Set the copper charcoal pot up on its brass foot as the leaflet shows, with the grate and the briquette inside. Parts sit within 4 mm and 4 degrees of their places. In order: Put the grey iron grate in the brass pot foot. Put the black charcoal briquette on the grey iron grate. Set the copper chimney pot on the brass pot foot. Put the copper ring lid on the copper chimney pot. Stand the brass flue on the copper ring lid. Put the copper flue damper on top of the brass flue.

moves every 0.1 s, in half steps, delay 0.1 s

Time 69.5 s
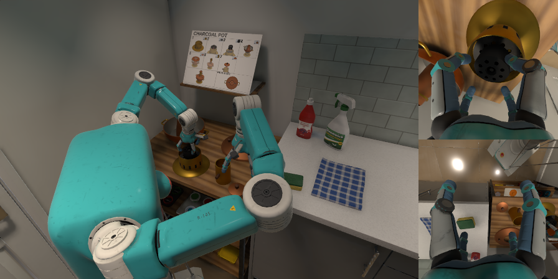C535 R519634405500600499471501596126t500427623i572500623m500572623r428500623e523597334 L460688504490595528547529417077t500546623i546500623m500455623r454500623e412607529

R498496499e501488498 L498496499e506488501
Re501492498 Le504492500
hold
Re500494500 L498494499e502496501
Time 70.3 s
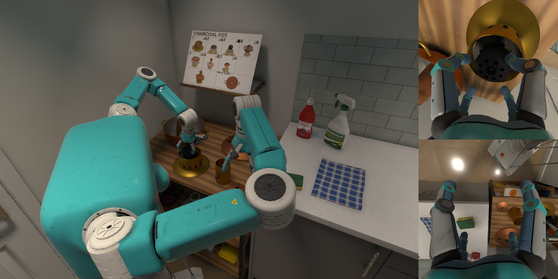C535 R519634404500600499471501596126t500427623i572500623m500572623r428500623e523593334 L460688504490595528547529417077t500546623i546500623m500455623r454500623e414603529

hold
L498482514t500506500i506500501m500494501r494500500
L494470531499498497500
L491468547497496496500i505500500m500495500
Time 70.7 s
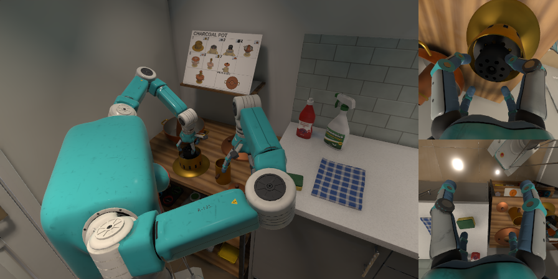C535 R519634405500600499471501596126t500427623i572500623m500572623r428500623e523593334 L460687505490595528547529417080t500547624i547500623m500454623r453500623e413603529

L487470560494494495500
L482468575492492494500
L479466590490488493500
L478466598486486491500
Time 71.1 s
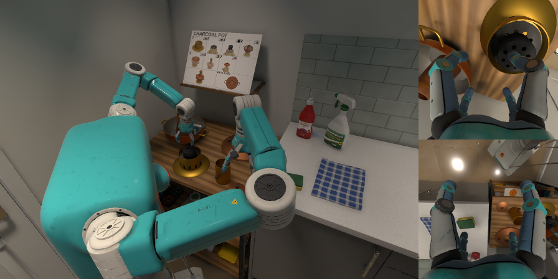C535 R519634405500600499471501596126t500427623i572500623m500572623r428500623e523593334 L458681518492597524552524418089t500551623i552500623m500449623r449500623e401596528

L477466600486486491500
L477466600486486491500
L477464600486486491500
L475464594488488492500
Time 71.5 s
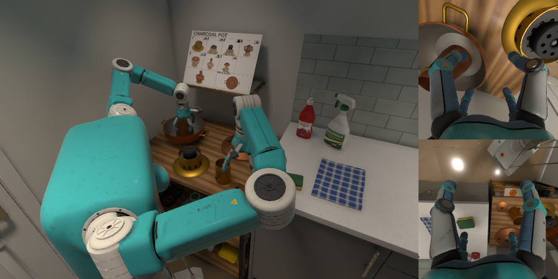C535 R519634404500600499471501596126t500427623i572500623m500572623r428500623e523593334 L453674539496599513562512422089t500551623i552500623m500449623r449500623e389590525

L475466585492490494500
L479476567494494495500
L485488546496496498500
L491496524
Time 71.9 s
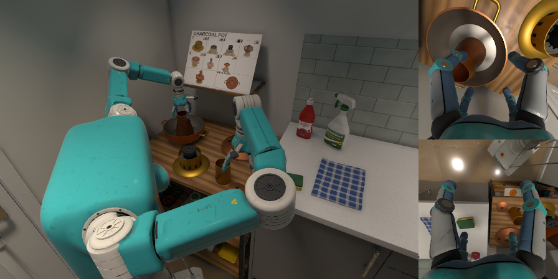C535 R519634404500600499471501596126t500427623i572500623m500572623r428500623e523593334 L448668557501600505568503427089t500551623i552500623m500449623r449500623e387589524

L497498507500500500500
hold
hold
hold
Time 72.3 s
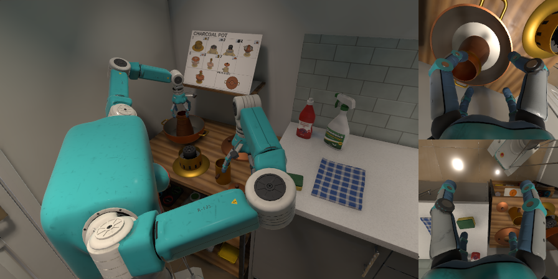C535 R519634404500600499471501596126t500427623i572500623m500572623r428500623e523593334 L448668560501600504568503427089t500551623i552500623m500449623r449500623e388589524

hold
L496502518
L494510539
L494520550
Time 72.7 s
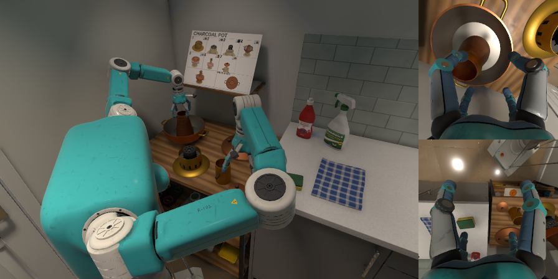C535 R519634404500600499471501596126t500427623i572500623m500572623r428500623e523593334 L447668562501600505568503427089t500551623i552500623m500449623r449500623e388590524

L492528549
L494530541
L496528531
L499522521
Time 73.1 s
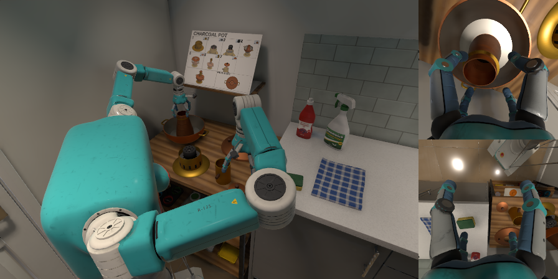C535 R519634405500600499471501596126t500427623i572500623m500572623r428500623e523593334 L446675572501600504568503427089t500551623i552500623m500449623r449500623e394594527

L498516514
L497506505
hold
hold
